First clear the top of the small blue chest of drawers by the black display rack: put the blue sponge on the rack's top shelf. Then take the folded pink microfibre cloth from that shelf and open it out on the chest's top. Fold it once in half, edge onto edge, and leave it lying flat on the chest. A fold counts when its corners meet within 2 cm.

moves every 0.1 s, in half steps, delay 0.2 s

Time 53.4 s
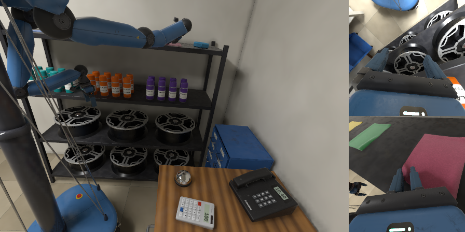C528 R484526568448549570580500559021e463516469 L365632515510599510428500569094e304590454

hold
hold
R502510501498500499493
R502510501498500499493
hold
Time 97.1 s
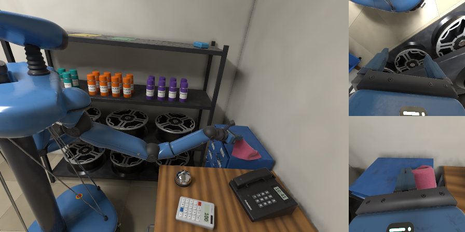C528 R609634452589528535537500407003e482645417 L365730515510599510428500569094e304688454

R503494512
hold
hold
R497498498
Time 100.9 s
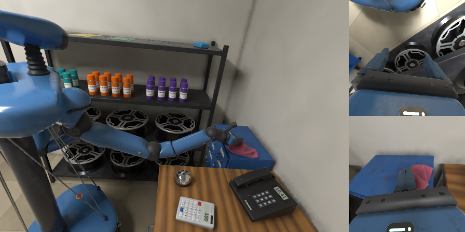C528 R610639450588533534536500407003e483644416 L365730515510599510428500569094e304688454

R489532502498500506500
R489530502498500506500
R494518501
hold
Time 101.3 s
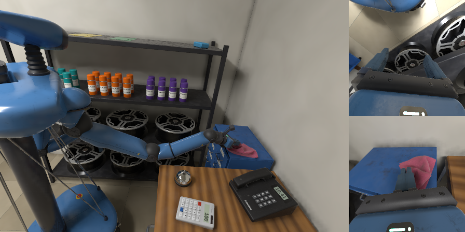C528 R608646450586538534536500407003e482647416 L365730515510599510428500569094e304688454

R500500500
hold
hold
R502502497501500498500
R504506495
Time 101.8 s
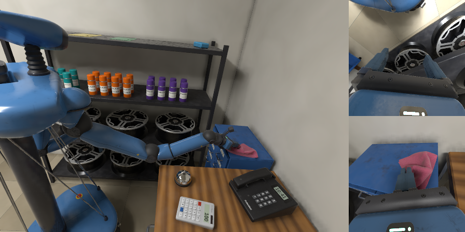C528 R607648451586539533536500407003e481647416 L365730515510599510428500569094e304688454

R503510492501500498500
R502510494
R502510497
R501508498
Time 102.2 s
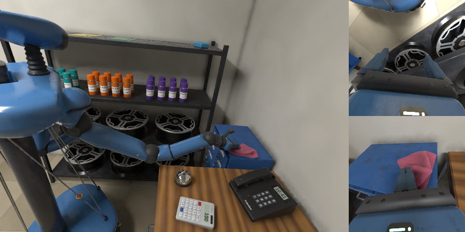C528 R608650449586538534536500407003e481648416 L365730515510599510428500569094e304688454

R501508498
R500510500500502500500
R500510500
R500508500
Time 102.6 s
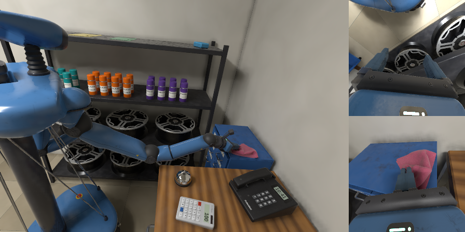C528 R608651449587537533536500407003e481648415 L365730515510599510428500569094e304688454

R500510500
R500500500500500500500
hold
hold
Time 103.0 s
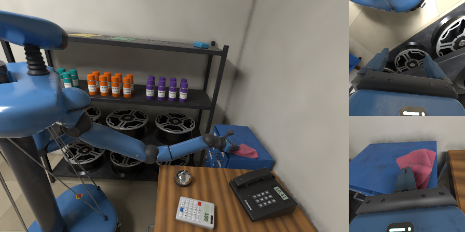C528 R608652449587537533535500406003e481649415 L365730515510599510428500569094e304688454

hold
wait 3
R503504500499498502500
R503506500
R506506502
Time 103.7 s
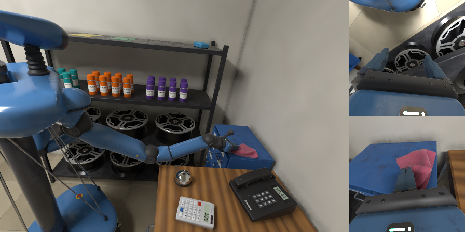C528 R608651449587537533535500407003e481649415 L365730515510599510428500569094e304688454

R510506503500500500500
R513506502
R513506502500502500500
R513506502
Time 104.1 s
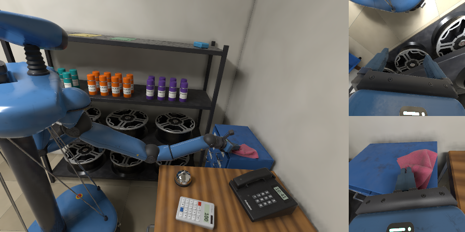C528 R609652449587537534536500407003e482646415 L365730515510599510428500569094e304688454

R510506503
R510506503
R513506502
R515506504
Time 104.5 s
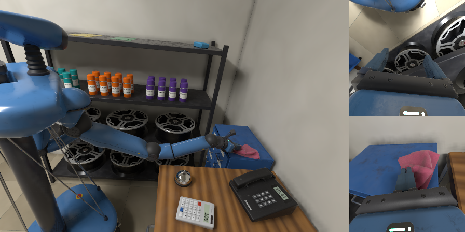C528 R611652450587536533536500407003e483644416 L365730515510599510428500569094e304688454

R513506502
R512506504
R512506504
R512506504
